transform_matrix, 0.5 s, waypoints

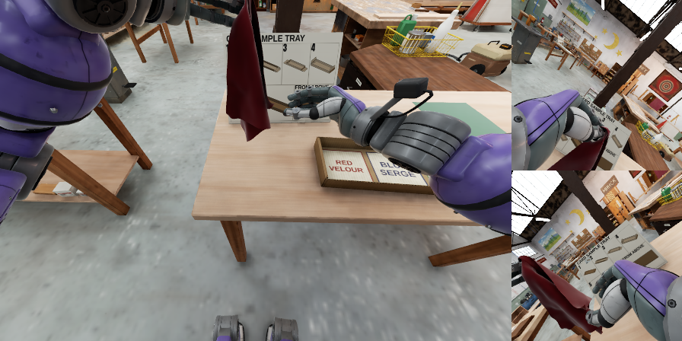R 508 -61 1074, 25 93 -26, 97 -26 0, 33, tips 15 23 124, 21 71 125, 4 71 125, -12 71 121. L 564 48 1224, 48 -82 -31, -87 -50 0, 0, tips 16 -45 124, 22 -53 126, 6 -42 123, -12 -47 122. Base. Camera 172 3 1273, 62 3 -78, 4 -100 0
right matrix: 0.069 0.966 0.249 0.508 0.249 -0.258 0.933 -0.061 0.966 -0.002 -0.258 1.074; gripper: 0.033; thumb: 0.015 0.023 0.124; index: 0.021 0.071 0.125; middle: 0.004 0.071 0.125; ring: -0.012 0.071 0.121
left matrix: 0.155 -0.866 0.476 0.564 -0.270 -0.500 -0.823 0.048 0.950 -0.001 -0.311 1.224; gripper: 0.000; thumb: 0.016 -0.045 0.124; index: 0.022 -0.053 0.126; middle: 0.006 -0.042 0.123; ring: -0.012 -0.047 0.122
base: 0.000 0.000 0.000

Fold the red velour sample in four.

right matrix: 0.069 0.966 0.249 0.523 0.249 -0.258 0.934 -0.028 0.966 -0.002 -0.258 1.075; gripper: 0.030; thumb: 0.015 0.025 0.124; index: 0.021 0.069 0.125; middle: 0.004 0.069 0.125; ring: -0.012 0.069 0.121
left matrix: 0.155 -0.866 0.476 0.564 -0.269 -0.501 -0.823 0.049 0.951 0.000 -0.311 1.224; thumb: 0.019 -0.077 0.108; index: 0.019 -0.031 0.116; middle: 0.005 -0.037 0.120
